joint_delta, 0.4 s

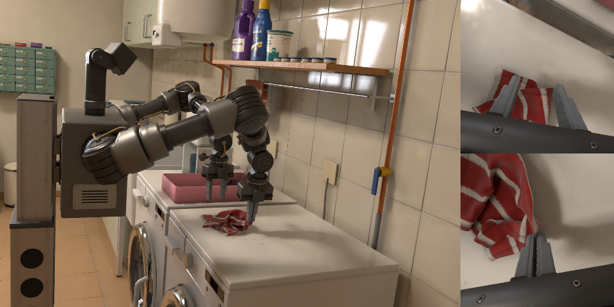R joints 118 15 -127 97 -49 24 -96, 550 -118 901, 0 14 -99, 100 -1 0, 2. L joints 113 10 -109 103 -71 19 107, 489 74 918, 0 0 -100, 97 24 0, 47. Torso joints 636. Base. Camera -46 -1429 1375, 35 92 -18, 94 -34 8

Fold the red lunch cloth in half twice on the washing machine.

R481522511491497490391498 L494488499486501497510500 B500500500
